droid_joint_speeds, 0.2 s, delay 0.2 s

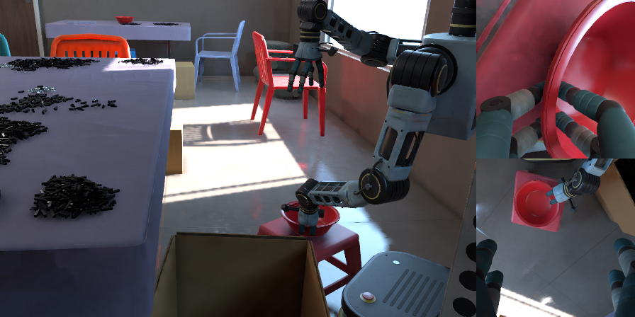R joints 86 2 -63 78 79 -115 -17, 457 37 833, 0 0 -100, 0 100 0, 112, tips 19 -66 131, 19 66 131, -19 66 131, -19 -66 131. L joints 2 2 -24 67 -149 48 -59, 409 23 341, 22 -48 -85, 35 -78 53, 0, tips 18 4 129, 19 -8 130, -19 -7 129, -19 5 130. Torso joints 451. Camera -205 1221 1088, 57 -74 -35, -78 -62 3

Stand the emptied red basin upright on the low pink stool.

[0.00, 0.00, 0.00, -0.02, 0.00, 0.00, -0.01, 0.00, 0.000, 0.000, 0.000, 0.000, 0.000, 0.000, 0.000, 0.000, 0.000, 0.000, 0.000, 0.000, 0.02, -0.01, -0.01, -0.05, 0.01, -0.02, -0.01, 1.00, 0.000, 0.000, 0.000, 0.000, 0.000, 0.000, 0.000, 0.000, 0.000, 0.000, 0.000, 0.000, 0.000]
